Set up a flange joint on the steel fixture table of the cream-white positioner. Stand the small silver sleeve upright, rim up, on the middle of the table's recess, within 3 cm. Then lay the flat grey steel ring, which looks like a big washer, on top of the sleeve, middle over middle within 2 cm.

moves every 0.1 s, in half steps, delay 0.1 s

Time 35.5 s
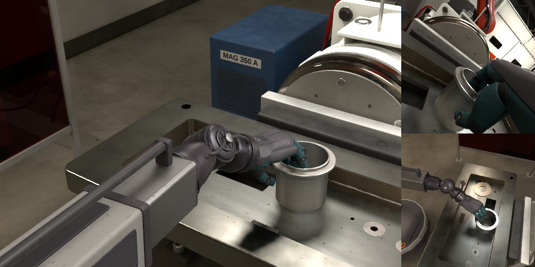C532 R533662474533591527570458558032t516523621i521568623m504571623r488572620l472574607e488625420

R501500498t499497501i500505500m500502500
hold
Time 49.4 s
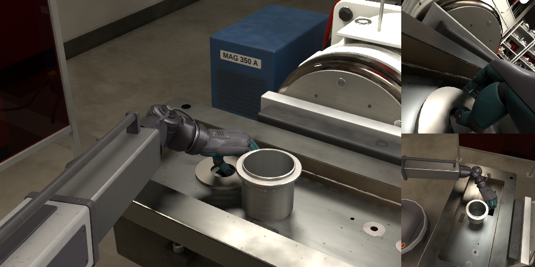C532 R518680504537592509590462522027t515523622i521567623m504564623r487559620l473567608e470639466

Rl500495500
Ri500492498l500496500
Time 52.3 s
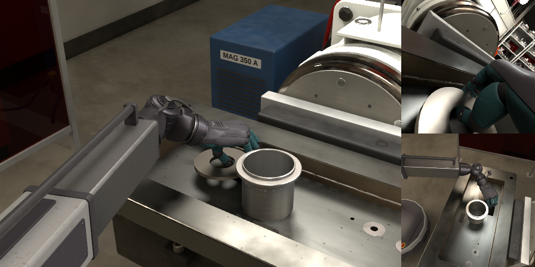C532 R518674504537592509590462522021t515527621i523562623m505563622r488558619l473560608e469634466

hold
R501498498499500504500
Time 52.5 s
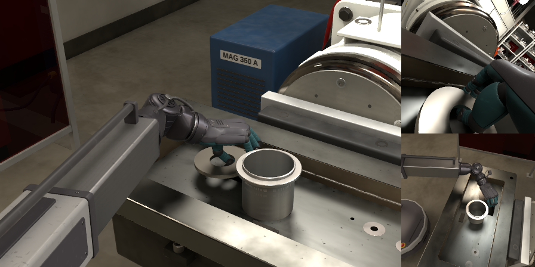C532 R518674504537592509590462522021t515527621i522562623m505563622r488558619l473560608e469634466

hold
hold
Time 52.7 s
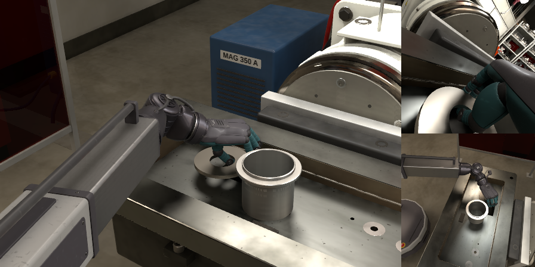C532 R518674504536593509590463522021t515527621i522562623m505563622r488558619l473560608e469633466

hold
R500474500
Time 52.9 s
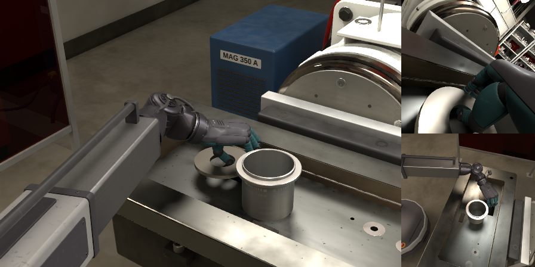C532 R518674504536593509590463522021t515527621i522562623m505563622r488558619l473560608e470633466

R500452500
R500432497t505533486
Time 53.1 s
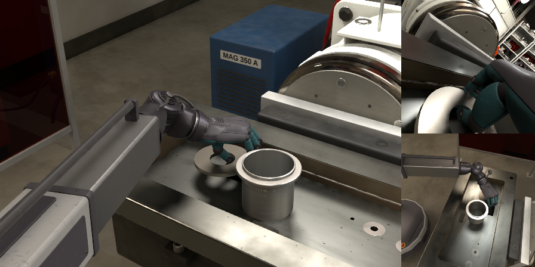C532 R518671504536593509590463522021t515527621i522562623m505563622r488558619l473560608e470632466

R500426497
R501420498
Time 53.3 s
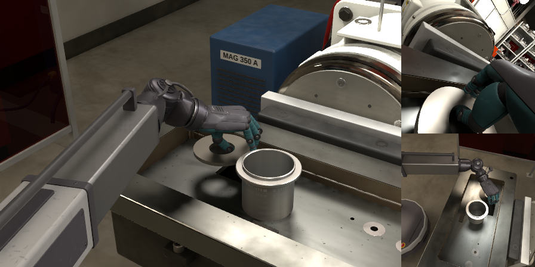C532 R518664504536593509590463522021t515527621i522562623m505562622r488558619l473560608e470627466

R503422497
R506428489
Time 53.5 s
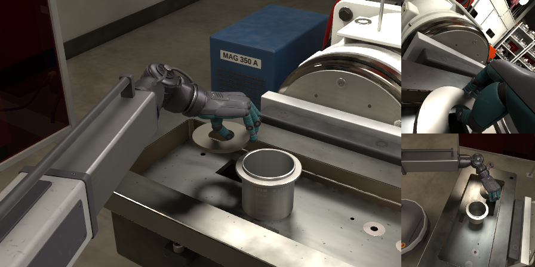C532 R518656504536593509590463522021t515527622i522562623m505562622r488557619l473560608e470620466

R512442482
R525462463
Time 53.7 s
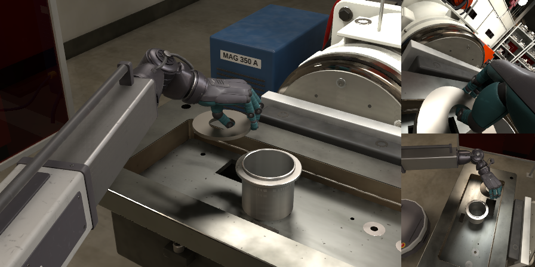C532 R519648502536593509590463522021t516527622i522562623m505562622r488557619l473560608e470611464

R539480446
R547494433
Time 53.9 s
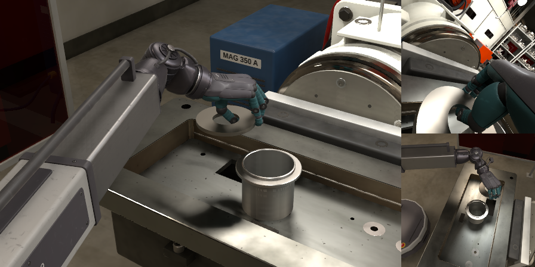C532 R523646497536593509590463522021t516527622i522562623m505562622r488557619l473560608e473609459

R550498430
R550500430
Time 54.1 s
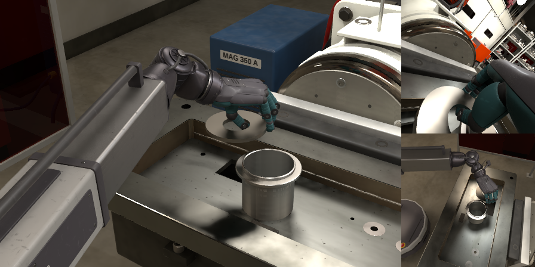C532 R527646492536593509590463522021t516527622i522562623m505562622r488557619l473560608e475610455

R549500431
R542504439
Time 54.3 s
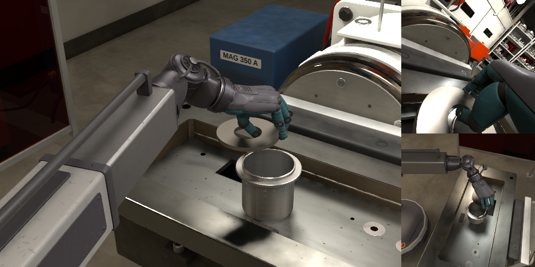C532 R532647485536593509590463522021t516527622i522562623m505562622r488557619l473560608e480610448

R536508449
R524512468
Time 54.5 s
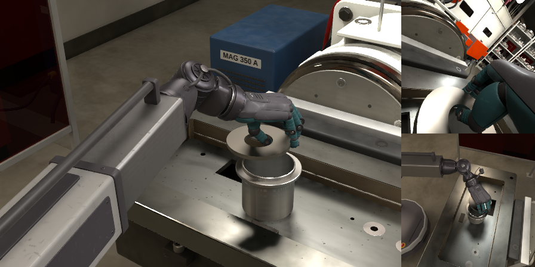C532 R537648478536593509590463522021t516527622i522562623m505562622r488557619l473560608e484611440

R511516483t505533486m500494497r500498499
R504518493
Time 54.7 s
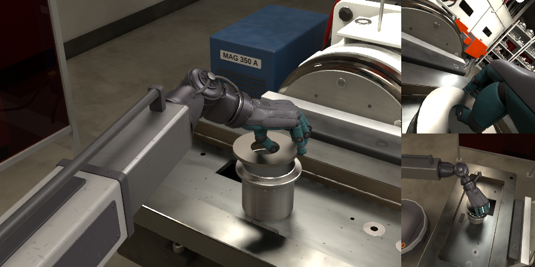C532 R538650476536593509590463522021t516527622i522562623m505562622r488557619l473560608e486613438

R503520497
R501520498
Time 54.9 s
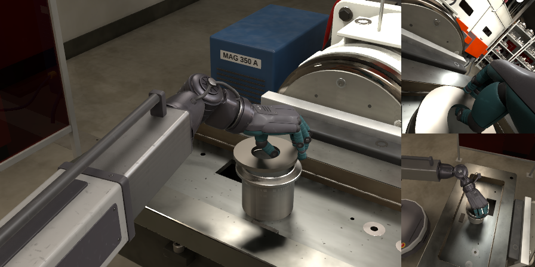C532 R538652475536593509590463522021t516526622i522562623m505562622r488557619l473560608e486614438

R500520500
R500510500
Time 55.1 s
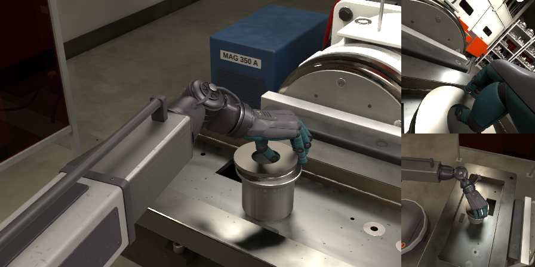C532 R538654475536593509590463522021t516526622i522562623m505562622r488557619l473560608e486616438

hold
hold
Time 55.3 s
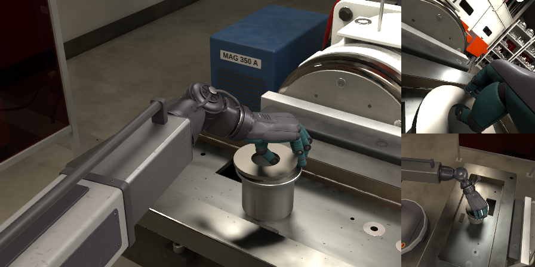C532 R538655475536593509590463522020t517527621i522563623m505562622r488557619l473560608e486617438

R501502498500500500500t501517495i499490498m500497499r500499500
Rt500499500i500499500m500499500r500501500
Ri500501500m500501500l500501500
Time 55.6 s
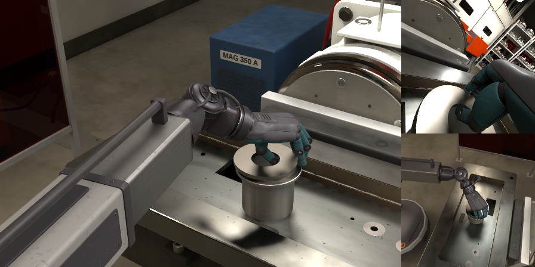C532 R538655475537593509590462522021t517527621i522563623m505562622r488557619l473560608e485618438

Rt500499500r500501500
Ri500501500m500501500r500501500l500502500
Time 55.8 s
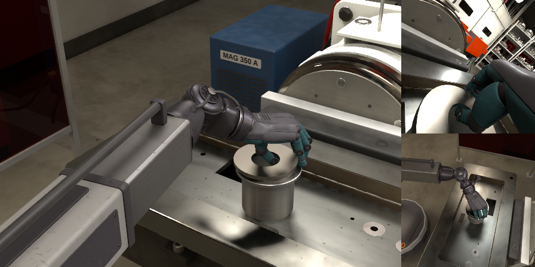C532 R538655475536593509590463522024t517525622i522565623m505564622r488558619l473561608e486618438

Rt500499500m500501500r500502500l500502500
Rt500495500i500505500m500505500r500505500l500505500
Rt499493500i499509499m500509500r500512500l501507500
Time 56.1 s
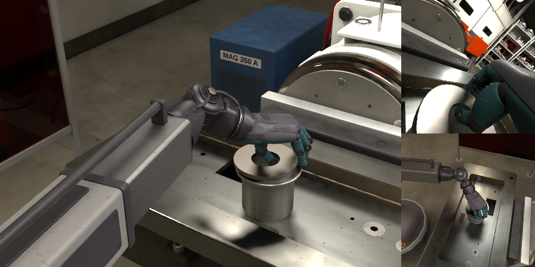C532 R538655475536593509590463522027t516524622i522567623m504565622r488560619l473563608e486618438

Rt499491500i499514499m500512501r500517501l499515499
Rt499495500i499509499r500514501l500512499
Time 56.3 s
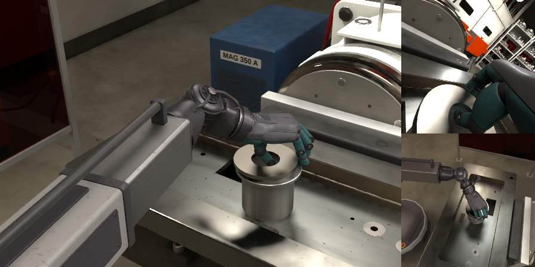C532 R538655475536593509590463522036t516520622i522572623m504571622r487567619l473568608e486618438

Rt499498500i500504500l500508499
Rm500502500r500503500l500505499
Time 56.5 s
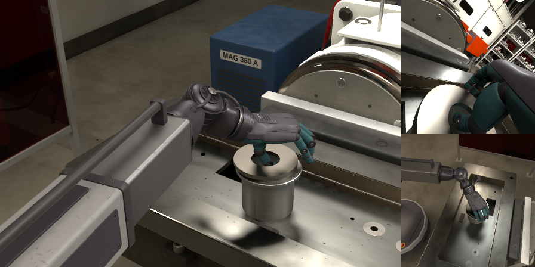C532 R538655475536593509590463522046t515516622i521579623m504577623r487577620l473577607e486618438

R500494500
R496484499l499502500
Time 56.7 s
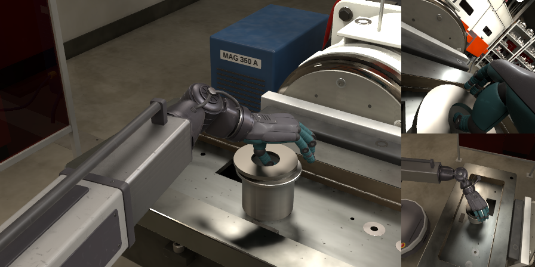C532 R538655475536593509590463522046t515517622i521578623m504577623r487578620l473579607e486618438

R494468498
R498452499
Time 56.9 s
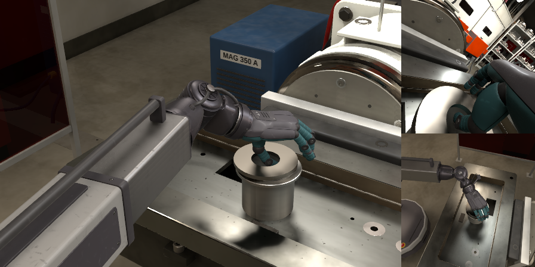C532 R537652475536593509590463522046t515517622i521578623m504578623r487578620l472581607e485615438

R498442496
R495438491
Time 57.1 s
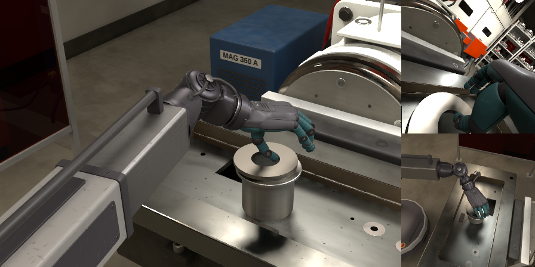C532 R537648475536593509590463522046t515517622i521578623m504578623r487578620l472581607e485612438

R486436479
R477430465
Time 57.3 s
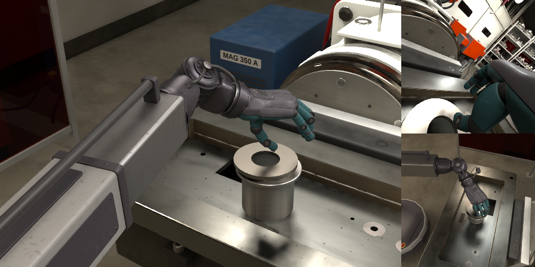C532 R536641474536593509590463522046t515517622i521578623m504578623r487578620l472580607e484607437

R473436460
R478450467
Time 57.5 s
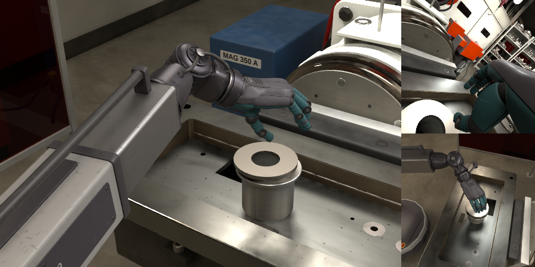C532 R532632469536593509590463522046t515517622i521578623m504578623r487578620l472580607e480598432

R488468477
hold
